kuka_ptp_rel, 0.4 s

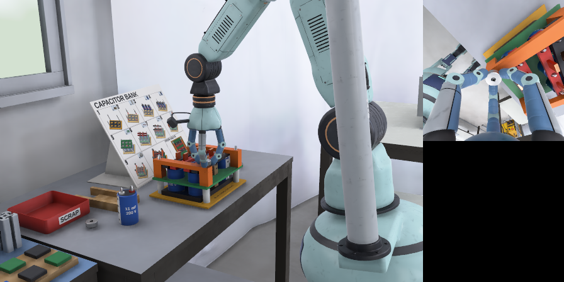R joints 5 6 124 1 41 63, 360 -29 131, 0 0 -100, 36 -93 0, 23, tips 0 -19 146, 17 10 146, -17 9 146. Torso joints 270. Base. Camera -218 948 493, 48 -84 -26, -87 -49 -2

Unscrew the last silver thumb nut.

PTP_REL {A1 0.13, A2 0.10, A3 -0.20, A4 0.24, A5 0.38, A6 -51.85}
GRIP(8.2)
